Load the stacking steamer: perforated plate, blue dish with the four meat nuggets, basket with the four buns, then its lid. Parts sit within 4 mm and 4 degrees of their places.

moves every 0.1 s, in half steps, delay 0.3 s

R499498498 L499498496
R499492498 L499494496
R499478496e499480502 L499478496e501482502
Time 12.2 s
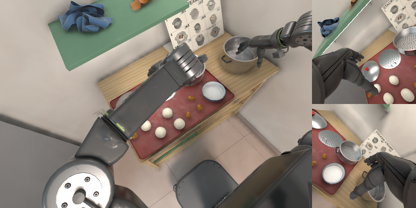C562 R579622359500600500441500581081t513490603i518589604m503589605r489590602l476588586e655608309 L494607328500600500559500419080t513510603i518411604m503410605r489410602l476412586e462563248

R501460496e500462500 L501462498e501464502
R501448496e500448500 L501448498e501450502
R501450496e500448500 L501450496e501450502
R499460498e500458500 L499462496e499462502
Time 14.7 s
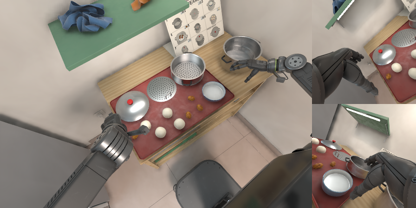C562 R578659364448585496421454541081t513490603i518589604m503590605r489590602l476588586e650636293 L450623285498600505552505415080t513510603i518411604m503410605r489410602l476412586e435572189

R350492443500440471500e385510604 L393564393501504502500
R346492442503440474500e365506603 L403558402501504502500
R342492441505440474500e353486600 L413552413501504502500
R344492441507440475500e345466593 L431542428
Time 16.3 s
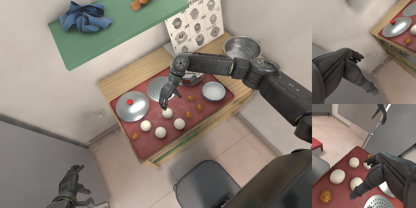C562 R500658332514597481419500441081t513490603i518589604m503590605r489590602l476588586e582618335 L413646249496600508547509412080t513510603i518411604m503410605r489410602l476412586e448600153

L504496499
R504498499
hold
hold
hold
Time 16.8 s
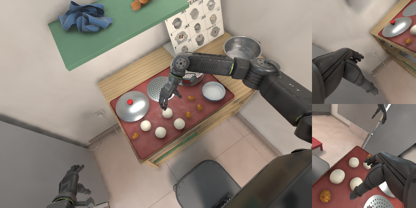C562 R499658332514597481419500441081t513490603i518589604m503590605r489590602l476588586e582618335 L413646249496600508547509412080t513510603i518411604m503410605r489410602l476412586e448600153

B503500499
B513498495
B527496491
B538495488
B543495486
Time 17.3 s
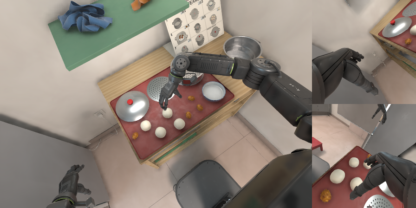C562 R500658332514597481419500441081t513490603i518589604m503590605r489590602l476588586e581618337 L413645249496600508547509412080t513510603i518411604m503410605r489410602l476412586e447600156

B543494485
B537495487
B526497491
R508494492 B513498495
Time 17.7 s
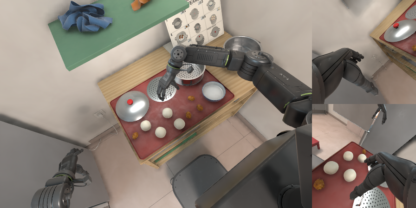C562 R496659350513597480417500445081t513490603i518589604m503590605r489590602l476588586e578618352 L406646271496600508543509410080t513510603i518411604m503410605r489410602l476412586e436600176

hold
hold
hold
hold
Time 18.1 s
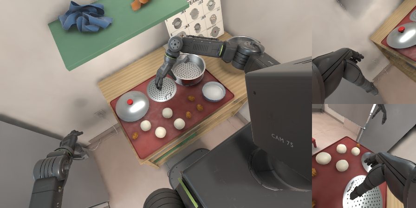C562 R494658360513597480416500446081t513490603i518589604m503590605r489590602l476588586e578618358 L403646283497600508541509409080t513510603i518411604m503410605r489410602l476412586e433601184

hold
hold
hold
hold
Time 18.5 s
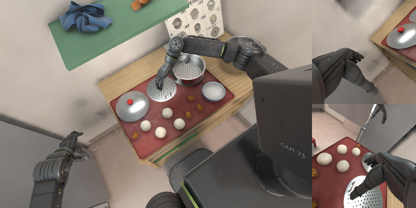C562 R495658359513597480416500447081t513490603i518589604m503590605r489590602l476588586e577618358 L403646282497600508541509409080t513510603i518411604m503410605r489410602l476412586e432600185

hold
hold
R502520498497500497500e494500499
R505542497493500496500e488502499
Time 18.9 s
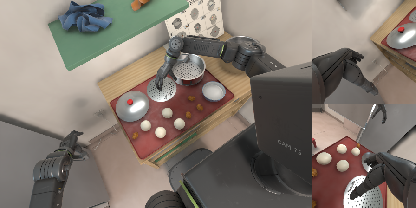C562 R495658359513597480416500447081t513490603i518589604m503590605r489590602l476588586e577618358 L403645282497600508541509409080t513510603i518411604m503410605r489410602l476412586e432600184

R505568497487500493500e480504496
R505582495486500491500e469508493
R505580497486500491500e465508492
R505568497487500493500e467508491
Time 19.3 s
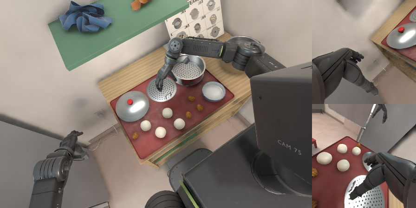C562 R495663359515596477416500446081t513490603i518589604m503590605r489590602l476588586e576618357 L403646282497600508541509409080t513510603i518411604m503410605r489410602l476412586e432600184

R504542499
hold
hold
hold
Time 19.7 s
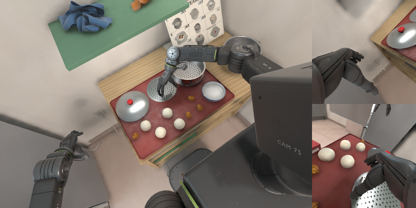C562 R495676358520593468416500446081t513490603i518589604m503590605r489590602l476588586e570620356 L403646282497600508541509409080t513510603i518411604m503410605r489410602l476412586e432600184

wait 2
Ri499500500m500494500r500499500
Ri498500500m500472495r500483501l501493503
Ri496500500m501453477r501456489l503469505
Ri496500500m502456463r502446464l506449489
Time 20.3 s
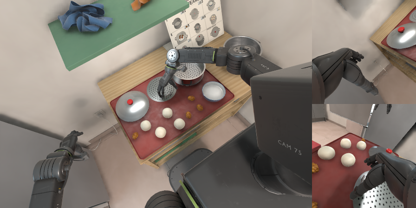C562 R495678358520593468416500446081t513490603i518589604m503590605r489590602l476588586e570620356 L403646282497600508541509409080t513510603i518411604m503410605r489410602l476412586e432600184

Rm502474466r502462455l505453465
Rr501486464l504475461
Rm500498493l501494475
Rm500499495l500501491
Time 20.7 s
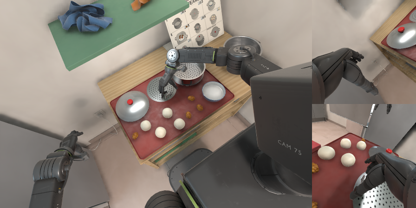C562 R495678358520593468416500446063t513490603i514589604m505541578r491539582l479546586e570620356 L403646282497600508541509409080t513510603i518411604m503410605r489410602l476412586e432600184

R502502498t500502501i500497501m500500496r500500498l500500496
R502516500t500508501i500491501
R502536500t500511501i500488501l500500499
R504552499500500498500t500512501i500489500
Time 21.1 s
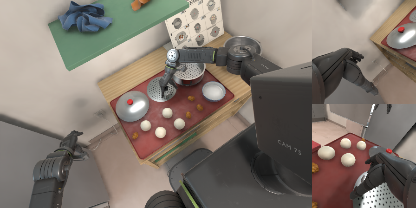C562 R495678358520593468416500446060t513489603i513588604m505536564r491534556l482532552e570620356 L403646282497600508541509409080t513510603i518411604m503410605r489410602l476412586e432600184

R504562499
R504556499i500501499
R502546498t500503498i500499499
R502528498t500505500i500488499m500500499l500500499
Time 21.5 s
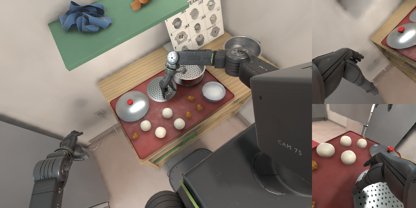C562 R496684358520593468416500446042t513501606i513574606m505537562r491534555l482533550e567624354 L403646282497600508541509409080t513510603i518411604m503410605r489410602l476412586e432600184

Rt501522499i502472496m500500497r500500498l501500498
Rt500501500i500501500m500500501r500500501l501500500
Rm500500501r500500501l500500501
Ri498517501l500500501
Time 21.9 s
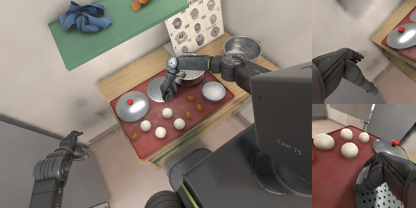C562 R496692358521592468416500446033t513507605i513567605m505537562r491534555l482533550e565627352 L403646282497600508541509409080t513510603i518411604m503410605r489410602l476412586e432600184

Ri499507500
Rt500502499i500496500
Rt500509500i500489501
Rt500513500i500488500
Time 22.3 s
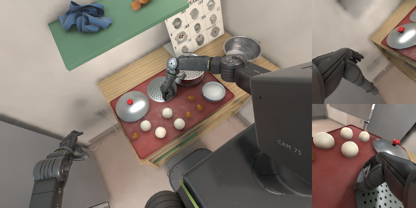C562 R496692358521593468416500446034t513508605i513572605m505537562r491534556l482533550e565627352 L403646282497600508541509409080t513510603i518411604m503410605r489410602l476412586e432600184

Rt500503500i500499500
Rt500505499i501496499m500500498r500500498l500500499
Rt500504499i501496499m500500497l500500498
Ri500494499r500500497l501500498
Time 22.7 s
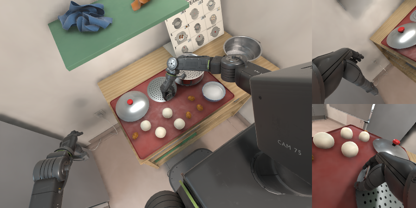C562 R496692358521593468416500446021t513516605i513562606m505537562r491534556l482533550e565627352 L403646282497600508541509409080t513510603i518411604m503410605r489410602l476412586e432600184

Rt499499500i499500500m500500502r500500501l500500501
Rt499498501
Rt500502500i500498500m500500501r500500501l500500501
Rt500501500i500499500m500500501r500500501
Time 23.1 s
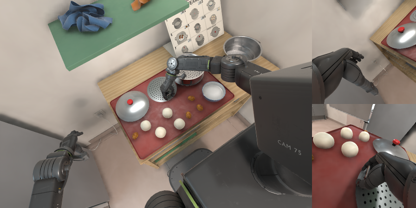C562 R496692358521593468416500446015t513520604i513559605m505537560r491534553l482533548e565627352 L403646282497600508541509409080t513510603i518411604m503410605r489410602l476412586e432600184

Rt500502500i500498500
Rt500504500i500497500m500500499r500500499l500501499
Rm500500497r500500498l501500498
Ri500497500
Rt500504499i500497499m500500497r500500498l500500498
Ri500496499r500500498
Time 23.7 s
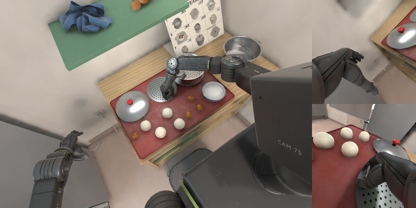C562 R496692358521593468416500446014t513521604i513558605m505536561r492534555l482533549e565627352 L403646282497600508541509409080t513510603i518411604m503410605r489410602l476412586e432600184

hold
Rr500501498l500501499
Ri500498500
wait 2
R502498500507500504500
R502498500514500509500
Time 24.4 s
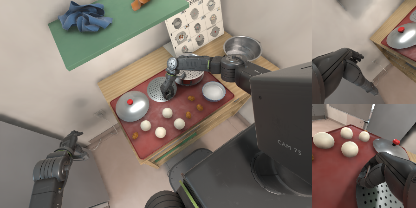C562 R496692358521593468416500446011t513523604i513556605m505537558r492535551l482534546e565627352 L403646282497600508541509409080t513510603i518411604m503410605r489410602l476412586e432600184

R502496500518500512500e532490513
R502494500518500512500
R502488500512500509500t499502500
R504484499r500500501
R502472498i500499500
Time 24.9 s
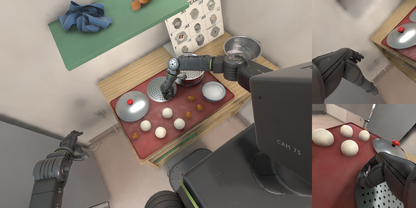C562 R495692359516596476416501446011t513523604i513556605m505537558r492535551l482534546e570626354 L403646282497600508541509409080t513510603i518411604m503410605r489410602l476412586e432600184

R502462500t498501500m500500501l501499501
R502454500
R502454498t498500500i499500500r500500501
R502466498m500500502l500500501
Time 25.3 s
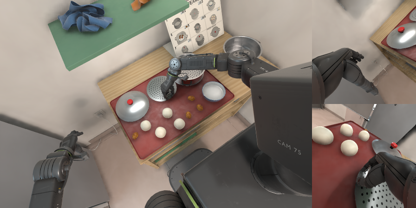C562 R495689359513597480415501447011t514523604i513556605m505537558r492535552l482534546e573624355 L403646282497600508541509409080t513510603i518411604m503410605r489410602l476412586e432600184

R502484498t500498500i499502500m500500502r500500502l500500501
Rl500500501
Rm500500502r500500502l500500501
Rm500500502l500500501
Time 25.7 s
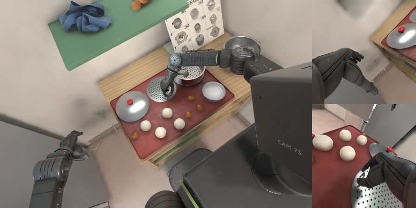C562 R495682359513597480415501447011t512523604i513556605m505536559r492534552l482533547e574621356 L403645282497600508541509409080t513510603i518411604m503410605r489410602l476412586e432600184

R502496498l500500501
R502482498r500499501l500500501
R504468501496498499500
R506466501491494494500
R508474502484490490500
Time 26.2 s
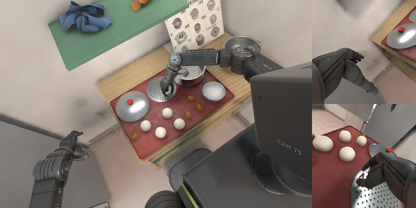C562 R495682359513597480416500447014t512521604i512558605m505536562r492534555l482533549e575621356 L403646282497600508541509409080t513510603i518411604m503410605r489410602l476412586e432600184

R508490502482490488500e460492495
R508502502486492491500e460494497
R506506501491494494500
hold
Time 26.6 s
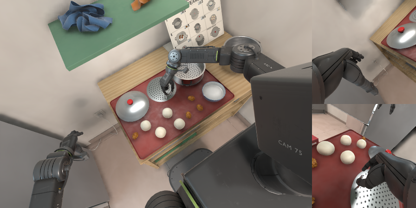C562 R496677359518595474418500443014t512521604i512558605m505536562r492533555l482533550e571619356 L403645282497600508541509409080t513510603i518411604m503410605r489410602l476412586e432600184

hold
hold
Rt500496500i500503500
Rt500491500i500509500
